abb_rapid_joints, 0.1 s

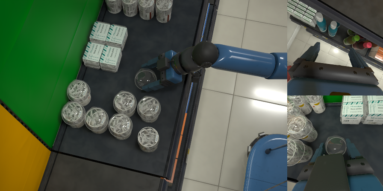R joints -13 33 76 2 -60 -3, 774 -50 29, 74 20 -64, 26 -96 0, 68. L joints 52 34 90 17 -100 153, 505 649 54, 47 12 -87, 30 -95 3, 94. Torso joints 818. Camera 636 446 1101, 11 -37 -92, -97 -24 -2
T_ROB_R: MoveAbsJ [-13.0,33.3,76.4,1.8,-59.6,-2.6], vmax, fine, tool0;
T_ROB_R: g_MoveTo 68.1;
T_ROB_L: MoveAbsJ [51.8,33.9,90.2,17.5,-99.6,152.5], vmax, fine, tool0;
T_ROB_L: g_MoveTo 94.0;
Set_torso [818.3];

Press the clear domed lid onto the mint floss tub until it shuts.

T_ROB_R: MoveAbsJ [-13.3,33.4,82.4,1.4,-65.6,-2.0], vmax, fine, tool0;
T_ROB_R: g_MoveTo 58.5;
T_ROB_L: MoveAbsJ [51.9,33.8,90.2,17.5,-99.6,152.5], vmax, fine, tool0;
